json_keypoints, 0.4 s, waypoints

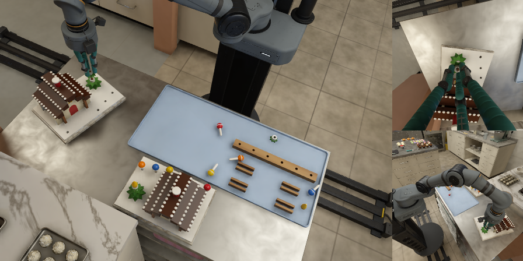R 480 -430 102, 1 -1 -100, -54 84 -1, 16. Base. Camera 1061 177 1008, -50 -16 -85, -43 90 8
{"arm": {"points": [478.8, -428.4, 221.9, 489.4, -445.2, 102.2, 469.7, -414.5, 101.7]}, "base": [0.0, 0.0, 0.000]}

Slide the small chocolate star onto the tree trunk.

{"arm": {"points": [478.9, -428.4, 211.0, 488.8, -444.1, 91.3, 470.6, -415.8, 90.8]}, "base": [0.0, -0.1, 0.000]}
